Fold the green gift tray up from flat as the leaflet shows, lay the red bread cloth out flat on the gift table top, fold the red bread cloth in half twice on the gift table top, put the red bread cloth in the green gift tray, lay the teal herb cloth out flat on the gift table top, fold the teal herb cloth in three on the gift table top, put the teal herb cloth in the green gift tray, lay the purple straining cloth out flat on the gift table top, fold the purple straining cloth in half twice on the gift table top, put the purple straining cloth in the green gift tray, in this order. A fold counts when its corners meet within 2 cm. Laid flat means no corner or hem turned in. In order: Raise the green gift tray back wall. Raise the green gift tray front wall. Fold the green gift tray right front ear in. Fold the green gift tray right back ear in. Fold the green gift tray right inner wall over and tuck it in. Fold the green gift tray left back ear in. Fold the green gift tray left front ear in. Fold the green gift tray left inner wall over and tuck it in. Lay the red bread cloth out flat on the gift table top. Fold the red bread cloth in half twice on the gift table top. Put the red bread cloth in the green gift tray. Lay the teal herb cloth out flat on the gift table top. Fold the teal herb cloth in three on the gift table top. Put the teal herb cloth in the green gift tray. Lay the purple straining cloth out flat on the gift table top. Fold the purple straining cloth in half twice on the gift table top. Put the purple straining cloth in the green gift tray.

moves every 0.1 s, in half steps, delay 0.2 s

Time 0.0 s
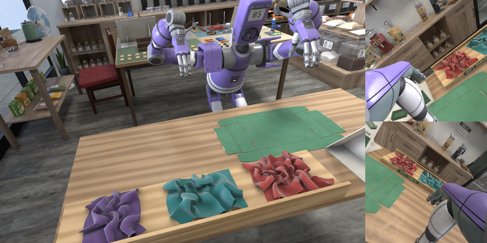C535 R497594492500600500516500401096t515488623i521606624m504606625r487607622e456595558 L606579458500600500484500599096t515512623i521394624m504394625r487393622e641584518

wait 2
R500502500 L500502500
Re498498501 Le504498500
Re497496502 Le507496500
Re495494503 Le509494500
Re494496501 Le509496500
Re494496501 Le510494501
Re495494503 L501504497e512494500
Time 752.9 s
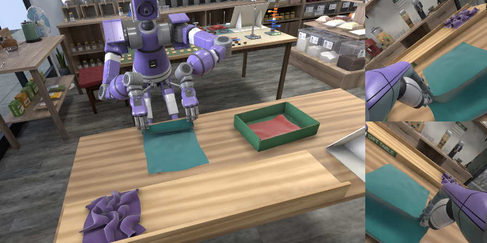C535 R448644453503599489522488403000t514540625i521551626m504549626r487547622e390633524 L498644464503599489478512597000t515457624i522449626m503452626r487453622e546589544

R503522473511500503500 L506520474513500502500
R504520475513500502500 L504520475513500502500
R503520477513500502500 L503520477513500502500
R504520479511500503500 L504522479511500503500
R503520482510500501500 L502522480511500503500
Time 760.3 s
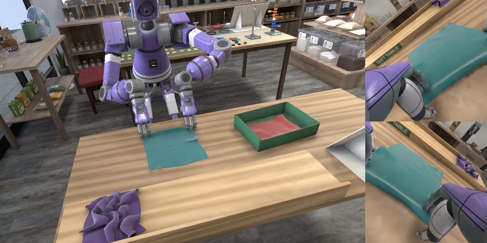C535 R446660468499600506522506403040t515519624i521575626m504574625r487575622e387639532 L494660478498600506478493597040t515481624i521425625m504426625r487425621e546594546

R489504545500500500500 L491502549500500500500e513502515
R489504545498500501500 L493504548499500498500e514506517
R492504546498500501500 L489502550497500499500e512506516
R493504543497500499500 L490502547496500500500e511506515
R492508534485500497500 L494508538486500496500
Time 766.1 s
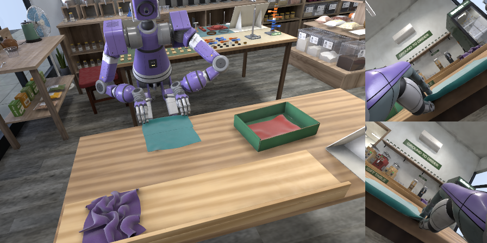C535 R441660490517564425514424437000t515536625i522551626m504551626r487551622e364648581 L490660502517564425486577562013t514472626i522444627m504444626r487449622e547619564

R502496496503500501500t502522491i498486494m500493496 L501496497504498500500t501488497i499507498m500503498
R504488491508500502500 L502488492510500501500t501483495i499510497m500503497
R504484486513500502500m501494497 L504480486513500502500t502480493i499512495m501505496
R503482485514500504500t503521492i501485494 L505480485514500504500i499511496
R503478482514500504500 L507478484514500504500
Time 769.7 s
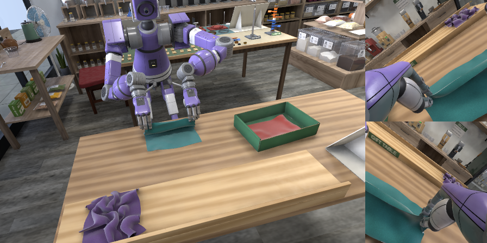C535 R451645456503599488522488403000t515540625i522552626m504549626r487547622e392635526 L500645467503599488478512597000t516462624i521448626m504452625r487454622e548590547

R506520474513500502500 L508520477514500504500
R507520475511498503500 L508520477514500504500
R504518479511500503500e510478481 L506518478513500502500
R503516482511500503500e506476478 L505518481510500501500
R503516482511500503500e507476480 L505518481510500501500
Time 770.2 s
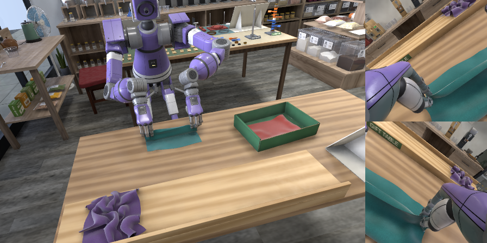C535 R453651449499600502522502403000t515540625i522552626m504549626r487547622e398631521 L502651460499600502478497597000t516462624i521448626m504452625r487454622e543591542

R503518482510500501500e510478481 L508518482510500501500
R503516482508500502500e512480484 L506516483510500501500
R504516484508500502500 L504516484508500502500
R504510491505500501500 L503510489505498501500
R501506497 L502504496
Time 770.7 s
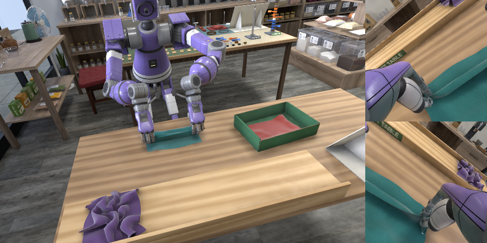C535 R454656445497599512522513403000t515540625i522552626m504549626r487547622e401624516 L503656455497599513478487597000t516462624i521448626m504451625r487454622e537592538

L500500500500500500500
R498500501
L500500500
hold
R501502497 L502500499
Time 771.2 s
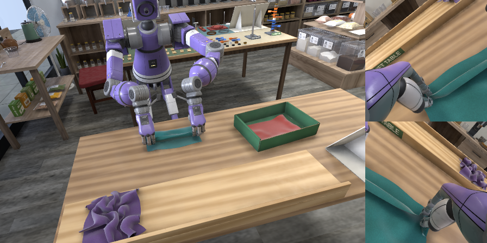C535 R454657444497599515522515404000t515540625i522552626m504549626r487547622e402623515 L503657454496599515478485596000t516462624i521448626m504451625r487454622e535593536

R500504493503500501500 L503502494503500501500
R501504490 L503504489
R502502487503500501500 L502506487503500501500
R502504487503500501500 L503504489503500501500
R502504487503500501500 L503504489503500501500
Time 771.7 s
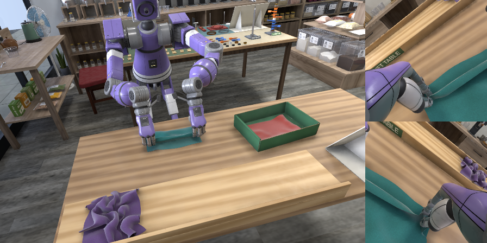C535 R454657443496599516522516404000t515540625i522552626m504549626r487547622e403622514 L503657453496599516478483596000t516462624i521448626m504451625r487454622e534593536

R503502489503500501500 L504504491502500499500
L501502495
hold
L500500500500500500500
hold
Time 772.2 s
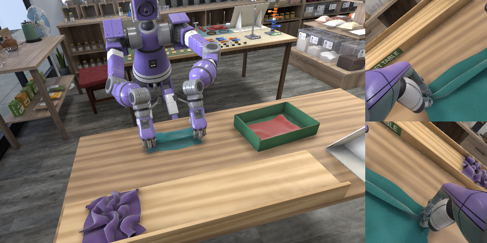C535 R455658440496598519522519404000t515540625i522552626m504549626r487547622e406619513 L504658451496598518478481596000t516462623i521448626m504451625r487454622e531593534

hold
R499500494497500499500 L501498495497500499500e502492499
R500498488492500498500t502517494i498488495m500495497r500501500 L501498490492500498500t501487496i499509496m500503498r500498500e502492499
R502498487489500497500t501507497i498497498m500502499r500506500 L502496487490500499500t500496499i500500499m500495500r500492500
R503498489490500499500t500503499i499500499m500503499 L503498489492500498500t499500500i500497499m500494500r500492500
R503500489492500498500t500495500i499506499m500509500r500511500 L503498489492500498500t499508501i500491499m500488500r500488500
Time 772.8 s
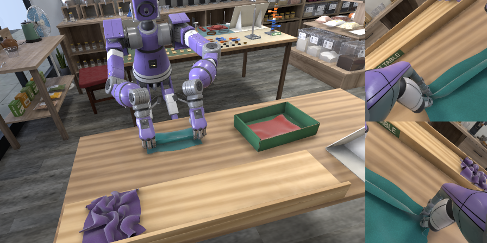C535 R455658438497599515522515404000t515540625i523552626m504550626r487548622e406619513 L504658449497599515478485596000t516461624i521447626m504450625r487453622e531592534

R505498488492498498500t500497500i499502499m500505500r500504500 L501496490492500498500t499505501i500496499m500494500r500494500
R503498489492500498500t500491500i499507499m500508500r500507500 L500496488490500499500t500508501i500492500m500492500r500492500
R503496489492500498500t500497500i500502500m500502500r500502500 L500496488490500499500t500503500i500497500m500497500r500496500
R502486487492500498500t500493500i500507500m500506500r500507500 L503488489492500498500t500507500i500492500m500493500r500491500
R502476487492500498500t500498500i500503500m500502500r500503500 L506476490492500498500t500502500i500498500m500498500r500497500
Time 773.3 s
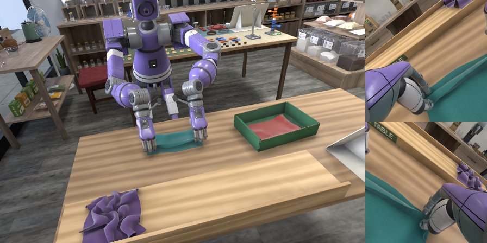C535 R456657435498600507522507403009t515535624i521558625m504559625r487558622e405620513 L505657446498600507478493597014t515468624i521439625m504438625r487439622e531593534

R500470488492500498500t500493500i500508500m500507500r500508500 L506470490492500498500t500507500i500494500m500494500r500493500
R499466494492500498500t500489500i500511500m500511500r500511500 L506466494495500499500t500510500i500490500m500490500r500490500
R490456510t500486500i500513500m500513500r500514500 L503456514497500499500t500511500m500490500r500490500
R480442530 L504444535t500507500r500493500
R476436539m500505500 L505436545e545464527
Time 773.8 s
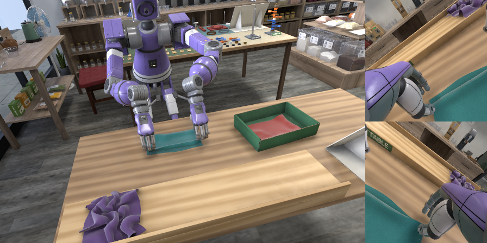C535 R456651432500600500522500403025t515527624i521567625m504567625r487567622e404619513 L506651443500600501478499597030t515476624i521431625m504431625r487430622e533591535

R478440538 L506440543e540464526
R487464521 L503464526
R495488507 L500488509
hold
hold
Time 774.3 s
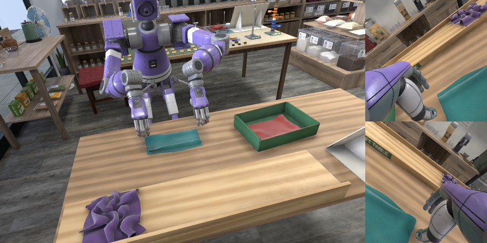C535 R451637440500600499522499402044t514517624i521576625m504576625r487577622e398620513 L507637453500600500478500597043t515483624i521424625m504424625r487423622e543583540

R507516492505500501500t501503500i500498500m500497500r500497500 L500516491503500501500t500497500i500502500m500502500r500503500
R514532480511500503500i500499500m500499500r500494500 L496532481t500495500i500501501m500501500r500505500
R518540476511500503500t501509499i500496500m500498500 L495542475504500500500t501490499i500504500m500502500
R517538477511500503500t500504500i500496500m500496500 L495540475504500500500t500496500i500503500m500504500r500504500
R515538478511500503500t500504500i500491500m500495500r500494500 L495540480504500502500t500497500i500505500m500505500r500504500
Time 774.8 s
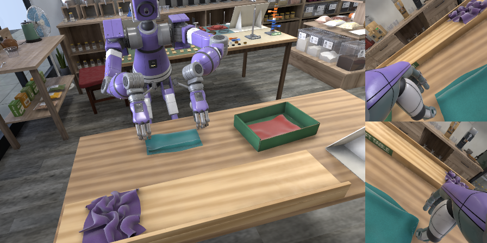C535 R453640438499600504522504403041t515519624i521575625m504575625r487575622e401619512 L507640451500600501477498597040t515480624i521425625m504425625r487426622e540585539

R516536479508500502500t499502500i500496500m500495500 L496538481504500502500i500504500m500505500
R511532487t500503500i500496500m500495500r500495500 L499536487t500498500i500501500m501500500
R503528494500500500500t500503500i500496500m500495500r500497500 L499530494t500492498i500503499m500501499r500501500
R500528500t500503500m500495500 L500528500t500499500i500501500m500501500r500501500
R500524500500500500500t500503500m500497500 L500528500t500495499i500504500m500503500
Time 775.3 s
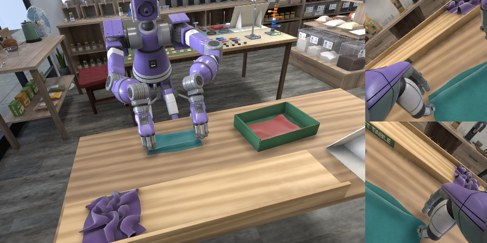C535 R457650433497599512522512403028t515525624i521568625m504569625r487566622e409614510 L506651446498600506478494597029t515475624i521431625m504431625r487431622e533590535

R499524498t500503500 L500524500t501491498i500506499m500504500
R499522498t500501500 L500520500t500501500i500499500m500499500e495502499
R498520501t500503500i500498500m500499500 L500518500t500505501i500498500m500500501
R498518501t500501500i500501500m501500500 L500516500t499508502i500497501
R498514501i500501500m500501500 L499514503m500501500
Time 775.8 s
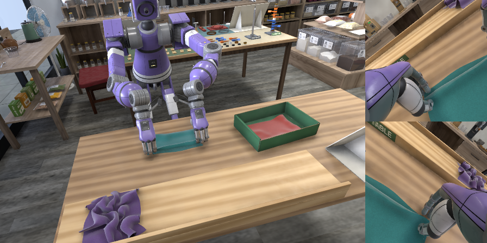C535 R456657433497599512522513403020t515529624i521564625m504564625r487565622e409615511 L506658445499600505477495597019t516468623i521434625m504432625r487432622e532593535

R502504499t500499500m500501500
hold
hold
Rt500502500i500498500m500497500r500498500 Lt500497500i500503500m500503500r500503500
Ri500499500m500499500 Lt500496499i500502500m500501500
Rt500507498i500497499m500498499 L499498498t501491498i500504499m500502499r500505500
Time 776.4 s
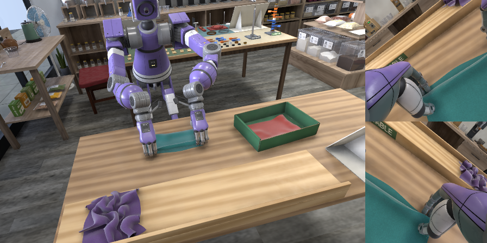C535 R456659433497599512522513403020t515529624i521565625m504565625r487565622e410616512 L506660446499600505478495597026t515474625i521433625m504433625r487432622e531594535

Rt499500500i501500500m500499500 Lt500498500i500501500m500501500
Rt500504499i500498499m500498499 Lt500496499i500503499m500502500r500505500
Rt500498502i500500501m500499501r500498500 Lt499503501i500500501m500501501r500501500
Rt500498500i500501500m500501500 Lt500501500m500499500r500503500
Rt500503499i500499500m500499500r500498500 Lt500497500i500502500m500501500
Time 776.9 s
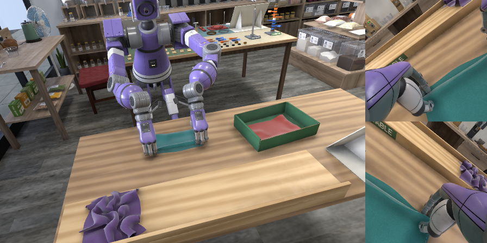C535 R456659433497599512522512403013t515534623i521562624m504562625r487563622e409616512 L505659445499600505477495597016t515468623i521437625m504436625r487439622e531594534

Rt500501500i500497500m500498500 Lt500501501i500501500m500501500r500501500
Rt500504500i500498500m500498500 Lt500496500i500503499m500502500r500502500
Rt501507498i500497499m500498499 Lt500501500i500501500m500502500r500498500
Rt500501500i500498500m500498500r500498500 Lt500497499i500502499r500502500
R499500503t500501500i500499500m500499500 L501500502t501494498i500504499m500502499r500502500
Rt499496502i500501501 Lt500501500i500499500m500499500r500502500
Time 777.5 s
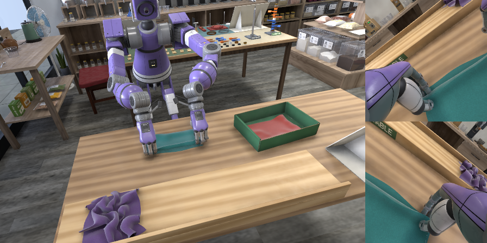C535 R456659433497599512522512403008t515537623i521560625m504560625r487561622e409616512 L505659445499600505478495597013t515466624i521439625m504437625r487441622e531594534

Rt500499500i500501500r500497500 Lt500498500i500501500m500501500r500502500
Rt500504499i500498500m500498500r500496500 Lt500495498i500503499m500502499
Rt500501500i499500500m500501500r500499500 Lt501490497i500505498m500503499
Rt500504499i500498499m500499499r500498500 Li500505499m500503499
Rt501508498i500496499m500498499r500498500
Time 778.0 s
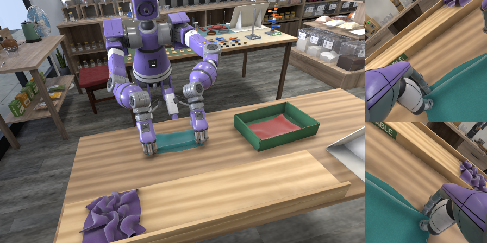C535 R456659433497599512522512403007t515537624i521559625m504559625r487557622e409617512 L506659446499600505477495597008t515463623i521441624m504439625r487443622e531594535

Rt500499500i501500500m500500501r500499500
Rt500501500i500499500m500500501r500499500 Lt500496499m500501500r500501500
Rt500505498i500496499m500498499r500499500 Li499503499m500502500
Rt501509497i499495498 Lr500502500
Lt500495499i500504499
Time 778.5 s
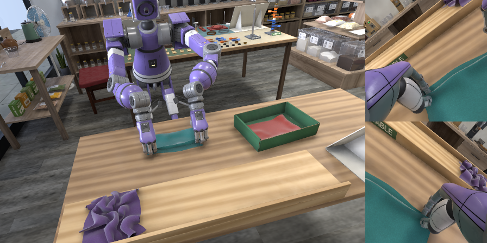C535 R456659433497599512522513403002t516541623i521557624m504558625r487555622e409616512 L506659446499600505477495597001t516458622i521444624m504442624r487443622e531594535

Li500504499
Rm500499500 L499500503m500502500r500501500
R499502503 Lt500494498i500505498r500501500
Li500506498
Ri500495499 Lm500502499r500501500
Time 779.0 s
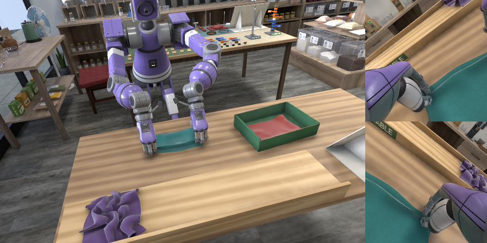C535 R456659433497599512522512403000t515543622i521556624m504556624r487554622e409616512 L506659446499600505478495597000t516458622i521443625m504443624r487445622e532594535

R500500500
hold
Rm500499500r500499500
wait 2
R499496505497500499500t501507498 L499496505
R495490512495500499500 L497490511
R493488516492500498500i500495498 L498486513497500499500
R495488515492500498500i500494498m500498499r500499500 L495486512
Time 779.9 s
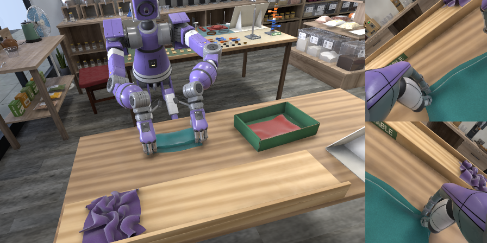C535 R456659434497599511522512403000t515543622i521556625m504555624r487553622e408618512 L505659446499600505478495597000t516458622i521443625m504443625r487447622e532594535

R495490515493500500500t501507497 L497488511
R496490514495500499500 L497490511
R497492506 L498494508500500500500
hold
R500500500
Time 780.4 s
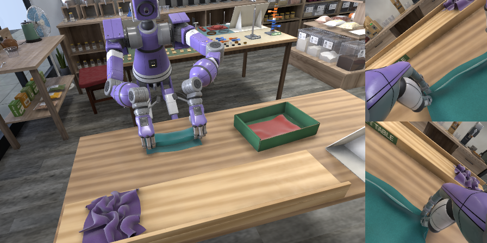C535 R455656438499600504522504403000t516543623i521556625m504555624r487552622e403623516 L505656450499600504478496597000t516458622i521444625m504443624r487447622e536592537

hold
hold
hold
hold
hold
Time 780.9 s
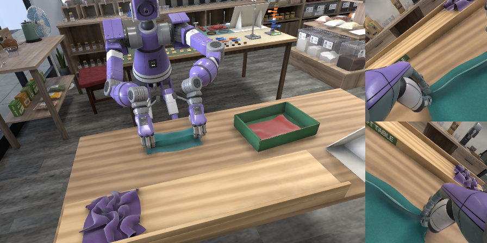C535 R455656438499600504522504403000t516543623i521556625m504555624r487552622e402623516 L504656450499600504478496597000t515458622i521444625m504444624r487447622e536592537

hold
hold
hold
hold
hold
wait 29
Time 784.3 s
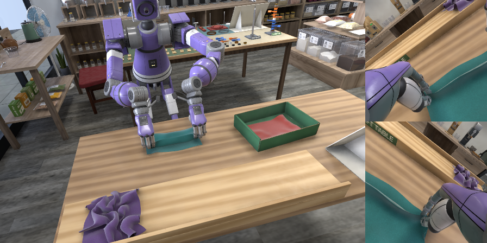C535 R455656438499600504522504403000t516543622i521556625m504555624r487552622e402623516 L504656450499600504478496597000t514458622i521444624m504444624r487447622e536592537

hold
Lt502494498
hold
Lm500502500r500501500
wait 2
Lt502493498
Li499506498
hold
R500498500498500501500 L500498500m501502499
R498492508496500500500 L499492505497500499500r500501500
R497484518492500498500e474512508 L497482515492500498500
R494478522492500498500e471514510 L496478521490500499500m500502499
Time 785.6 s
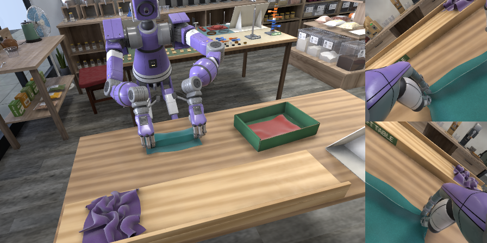C535 R455656438499600504522504403000t516543623i521556625m504555624r487552622e402623516 L504656450499600504478496597000t514457622i521444625m504445625r487448622e536592537

R492478523492500498500 L495478524492500498500
R494478522492500498500 L496478521492500498500
R494478522492500498500 L498478520492500498500
R494478522492500498500 L497478518492500498500
R493480520492500498500 L496478516490500499500
